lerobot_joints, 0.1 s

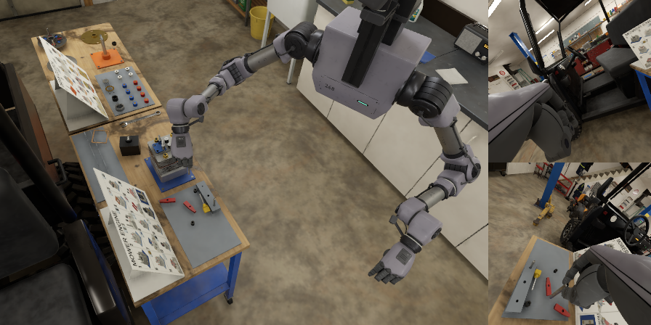R joints -1 46 106 68 -70 -36, 451 -399 209, 0 0 -100, 70 72 0, 0, tips 15 39 124, 21 57 125, 5 44 67, -12 41 59, -27 39 53. L joints -25 41 123 23 -36 23, 435 359 236, 32 -14 -94, -94 9 -34, 0, tips 21 -44 80, 20 -47 125, 5 -44 74, -11 -40 66, -27 -37 60. Torso joints 636. Base. Camera 1035 166 1256, -55 -30 -78, -57 81 9
{"right_j1.pos": -0.6, "right_j2.pos": 45.6, "right_j3.pos": 106.3, "right_j4.pos": 67.6, "right_j5.pos": -70.0, "right_j6.pos": -35.9, "right_grip.pos": 0, "right_thumb_x.pos": 14.6, "right_thumb_y.pos": 38.7, "right_thumb_z.pos": 123.8, "right_index_x.pos": 21.3, "right_index_y.pos": 56.5, "right_index_z.pos": 125.1, "right_middle_x.pos": 5.0, "right_middle_y.pos": 43.5, "right_middle_z.pos": 66.9, "right_ring_x.pos": -11.6, "right_ring_y.pos": 41.3, "right_ring_z.pos": 58.7, "right_little_x.pos": -27.4, "right_little_y.pos": 38.8, "right_little_z.pos": 53.4, "left_j1.pos": -24.5, "left_j2.pos": 41.2, "left_j3.pos": 123.3, "left_j4.pos": 23.2, "left_j5.pos": -35.7, "left_j6.pos": 23.5, "left_grip.pos": 0, "left_thumb_x.pos": 21.1, "left_thumb_y.pos": -44.3, "left_thumb_z.pos": 80.3, "left_index_x.pos": 20.4, "left_index_y.pos": -47.4, "left_index_z.pos": 124.6, "left_middle_x.pos": 5.0, "left_middle_y.pos": -43.5, "left_middle_z.pos": 74.1, "left_ring_x.pos": -11.3, "left_ring_y.pos": -40.2, "left_ring_z.pos": 66.1, "left_little_x.pos": -26.9, "left_little_y.pos": -37.2, "left_little_z.pos": 59.9, "t1.pos": 635.8, "forward.pos": 0.0, "left.pos": 0.0, "turn_left.pos": 0.0}

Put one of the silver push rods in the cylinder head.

{"right_j1.pos": 1.9, "right_j2.pos": 50.4, "right_j3.pos": 103.9, "right_j4.pos": 73.8, "right_j5.pos": -70.8, "right_j6.pos": -38.0, "right_grip.pos": 0, "right_thumb_x.pos": 15.9, "right_thumb_y.pos": 44.0, "right_thumb_z.pos": 122.3, "right_index_x.pos": 21.3, "right_index_y.pos": 51.2, "right_index_z.pos": 123.4, "right_middle_x.pos": 5.0, "right_middle_y.pos": 43.5, "right_middle_z.pos": 66.8, "right_ring_x.pos": -11.4, "right_ring_y.pos": 41.3, "right_ring_z.pos": 58.6, "right_little_x.pos": -27.2, "right_little_y.pos": 38.9, "right_little_z.pos": 53.3, "left_j1.pos": -24.6, "left_j2.pos": 41.3, "left_j3.pos": 123.3, "left_j4.pos": 23.1, "left_j5.pos": -35.7, "left_j6.pos": 23.6, "left_grip.pos": 0, "left_thumb_x.pos": 21.1, "left_thumb_y.pos": -44.8, "left_thumb_z.pos": 80.7, "left_index_x.pos": 20.5, "left_index_y.pos": -47.3, "left_index_z.pos": 125.0, "left_middle_x.pos": 5.0, "left_middle_y.pos": -43.5, "left_middle_z.pos": 74.0, "left_ring_x.pos": -11.3, "left_ring_y.pos": -40.2, "left_ring_z.pos": 66.0, "left_little_x.pos": -27.0, "left_little_y.pos": -37.2, "left_little_z.pos": 59.8, "t1.pos": 635.8, "forward.pos": 0.1, "left.pos": -0.1, "turn_left.pos": 0.0}
